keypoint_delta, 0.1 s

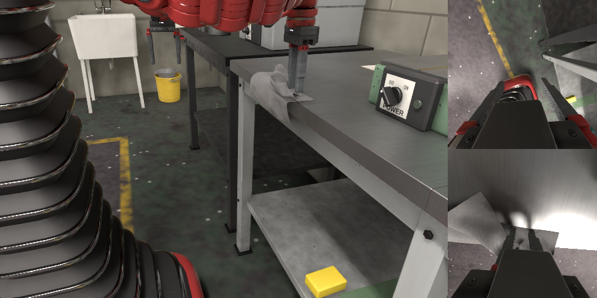R 171 213 761, 1 100 0, 28 -1 -96, 26. L -208 229 1155, 0 100 0, 100 0 2, 80. Camera 1087, 0 45 89, 100 1 0

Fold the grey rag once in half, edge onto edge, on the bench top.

R477502492496500501496500501 L500500500
